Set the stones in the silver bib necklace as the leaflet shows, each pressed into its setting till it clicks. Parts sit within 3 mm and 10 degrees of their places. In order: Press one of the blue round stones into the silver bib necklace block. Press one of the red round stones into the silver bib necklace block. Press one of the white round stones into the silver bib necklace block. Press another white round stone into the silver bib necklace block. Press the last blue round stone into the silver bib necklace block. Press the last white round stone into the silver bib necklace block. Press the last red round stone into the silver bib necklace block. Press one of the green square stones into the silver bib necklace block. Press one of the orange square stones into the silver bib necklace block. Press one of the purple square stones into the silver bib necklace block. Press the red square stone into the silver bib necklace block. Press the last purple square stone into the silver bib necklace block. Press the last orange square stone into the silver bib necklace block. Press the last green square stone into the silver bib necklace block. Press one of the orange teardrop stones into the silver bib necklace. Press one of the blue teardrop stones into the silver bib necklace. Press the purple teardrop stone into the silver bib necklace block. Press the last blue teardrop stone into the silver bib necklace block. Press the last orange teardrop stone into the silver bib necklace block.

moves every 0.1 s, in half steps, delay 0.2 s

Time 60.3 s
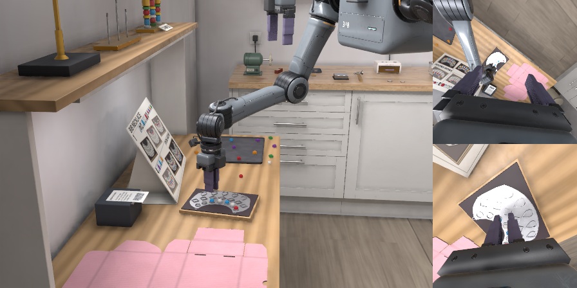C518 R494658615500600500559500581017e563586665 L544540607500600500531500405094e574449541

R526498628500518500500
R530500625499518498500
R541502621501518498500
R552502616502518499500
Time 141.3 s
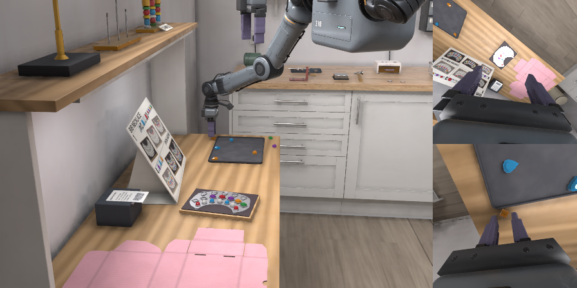C518 R490667783499600499488499401030e547577722 L525540617500600500531500405094e555449550

R501508502
R501514502
R498516501
R498516499
R499510498
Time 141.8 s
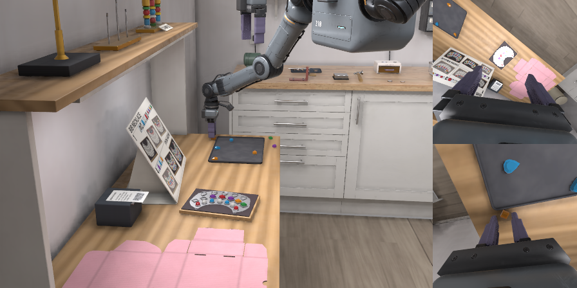C518 R490668783499600499488499401030e547577723 L525540617500600500531500405094e555449550

R500504500
hold
R498500501500500500470
hold
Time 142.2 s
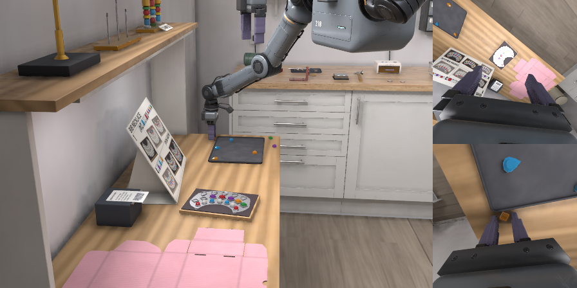C518 R490671783499600499488499401030e545576724 L525540617500600500531500405094e555449550

hold
hold
hold
hold
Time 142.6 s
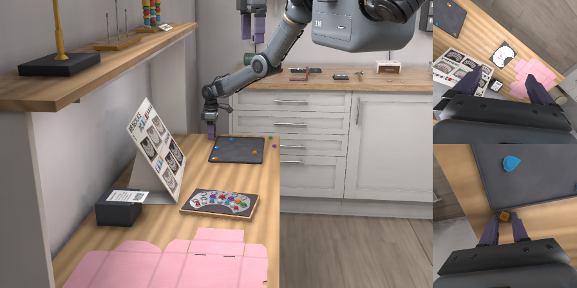C518 R490671783499600499488499401026e545575724 L525540617500600500531500405094e555449550

hold
hold
R500490500
R499478498
R500470485
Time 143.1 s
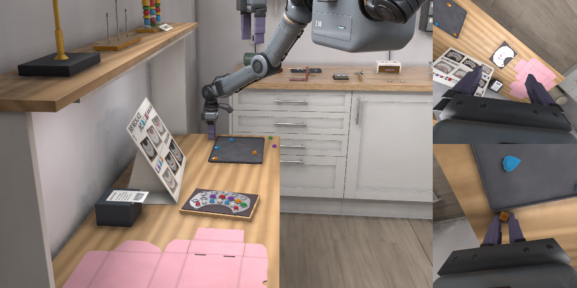C518 R490671783499600499488499401020e545575724 L525540617500600500531500405094e555449550

R501468465500502500500
R500470432500504500500
R500474401500506500500
R499478380500506500500
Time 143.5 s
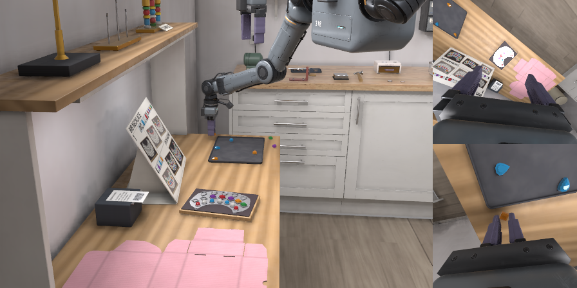C518 R490664778499600500486500401020e549580718 L525540617500600500531500405094e555449550

R498480370498508499500
R497486368498508499500
R495494367500508500500
R498500364500508500500
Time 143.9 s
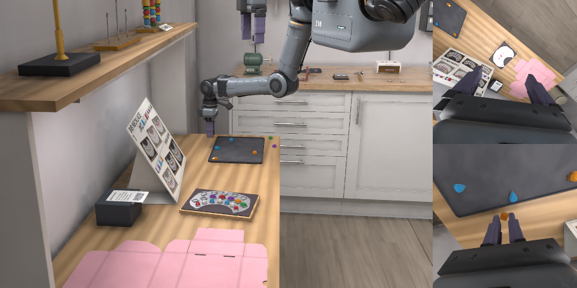C518 R489658751499600500481500402020e559589699 L525540617500600500531500405094e555449550

R500500363498506501500
R500500363498506501500
R499502366499508498500
R501500365499508498500
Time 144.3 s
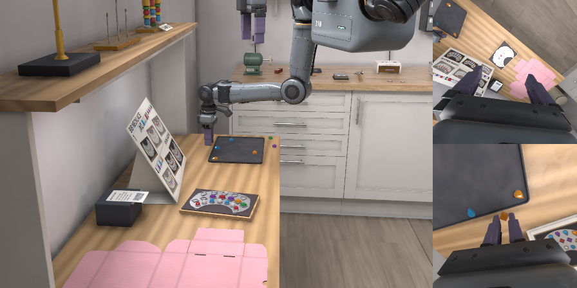C518 R488658722499600500476500403020e570592687 L525540617500600500531500405094e555449550

R501498367498508501500
R501500367498508501500
R499502368500506500500
R497502368500506500500
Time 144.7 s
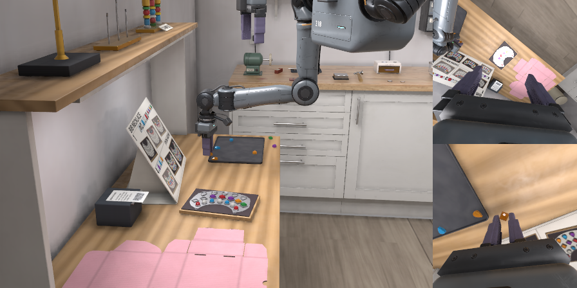C518 R488658692499600500470500405020e577592683 L525540617500600500531500405094e555449550

R497502368498508501500
R497500366498508501500
R499500366498506501500
R498500364498506501500
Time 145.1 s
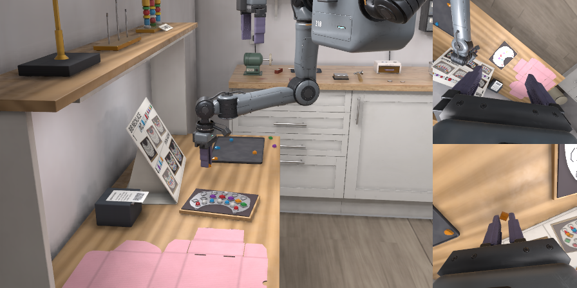C518 R487658662499600500464500407020e575592683 L525540617500600500531500405094e555449550

R498500364500508500500
R498498378500508500500
R499498397498506501500
R501504419
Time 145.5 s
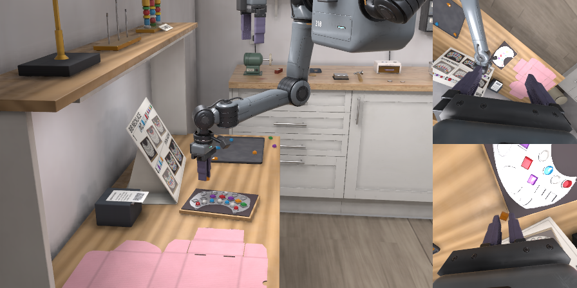C518 R487658632499600500459500409020e566592676 L525540617500600500531500405094e555449550

R502506439500502500500
R500508461500502500500
R500508475
R501508487
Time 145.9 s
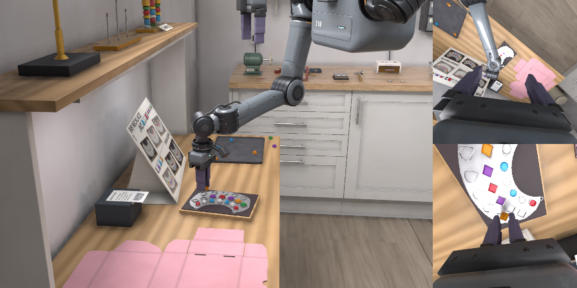C518 R487659616499600500457500410020e559589667 L525540617500600500531500405094e555449550

R498508494500502500500
R498508499
hold
R501502502
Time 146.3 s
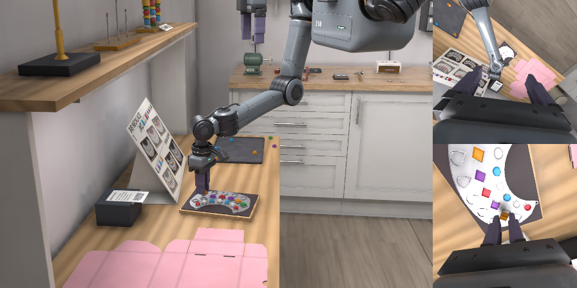C518 R486661613499600500455500410020e558588664 L525540617500600500531500405094e555449550

hold
hold
hold
R498506499
R495512497
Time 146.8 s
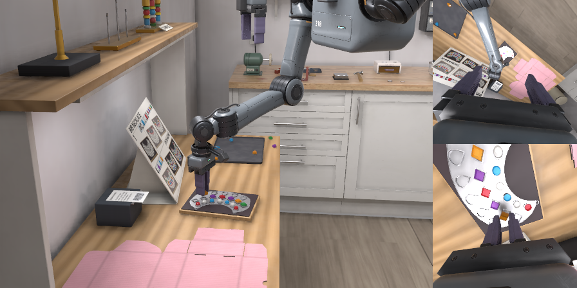C518 R486662614499600500455499410020e558588663 L525540617500600500531500405094e555449550

R496512499
R496510501
R499510502
R500508500
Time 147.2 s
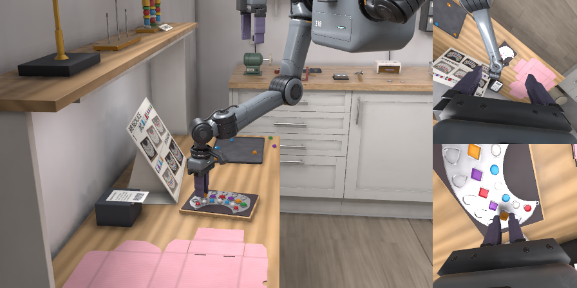C518 R486664613499600500456500410020e557588662 L525540617500600500531500405094e555449550

R502506499
R502508501
hold
hold
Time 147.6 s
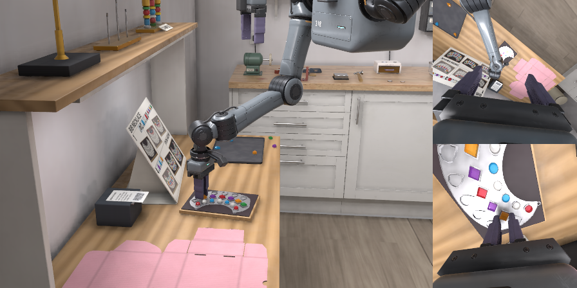C518 R485665613499600500456499410020e557587662 L525540617500600500531500405094e555449550

R502504501500498500500
hold
hold
R502506501
